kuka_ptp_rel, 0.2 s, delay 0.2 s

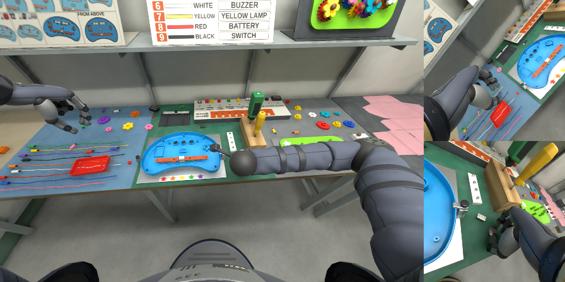R joints 72 34 -96 126 36 -109 123, 442 -130 13, 3 -2 -100, 84 -55 4, 11, tips 17 28 107, 17 64 108, 6 44 69, -10 41 61, -21 40 55. L joints 73 91 -44 124 93 -79 21, 420 361 268, 0 0 -100, -97 25 0, 19, tips 15 -30 124, 24 -64 126, 7 -63 126, -10 -40 66, -22 -39 60. Torso joints 606. Base. Head 0 49. Camera 129 1 535, 66 0 -75, 0 -100 0

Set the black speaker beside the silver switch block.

R: PTP_REL {A1 -0.34, A2 0.01, A3 -0.09, A4 -0.13, A5 -0.40, A6 0.14, A7 0.01}
R: GRIP(8.2)
L: PTP_REL {A1 0.03, A2 -0.05, A3 0.04, A4 0.05, A5 -0.03, A6 -0.08, A7 0.08}
L: GRIP(18.9)
